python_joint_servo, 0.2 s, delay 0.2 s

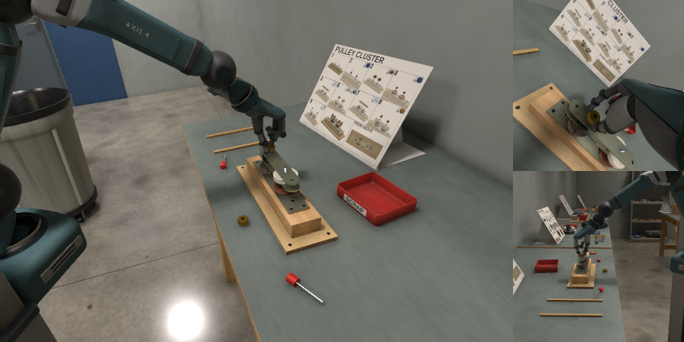R joints 54 20 105 18 0, 410 -458 132, 0 0 -100, 59 -81 0, 3, tips 0 33 124, 30 59 126, 6 44 70. Torso joints 580. Base. Camera -323 -593 505, 84 20 -51, 19 -98 -7
arm.servo_j([0.943, 0.341, 1.834, 0.316, 0.002])
arm.gripper.move(0.003)
arm.move_thumb(0.000, 0.033, 0.124)
arm.move_index(0.030, 0.059, 0.126)
arm.move_middle(0.006, 0.044, 0.070)
torso.move(0.580)
base.move(0.000, 0.000, 0.000)

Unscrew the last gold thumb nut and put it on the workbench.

arm.servo_j([0.943, 0.341, 1.835, 0.315, 0.002])
arm.gripper.move(0.018)
arm.move_thumb(0.014, 0.023, 0.124)
arm.move_index(0.017, 0.068, 0.126)
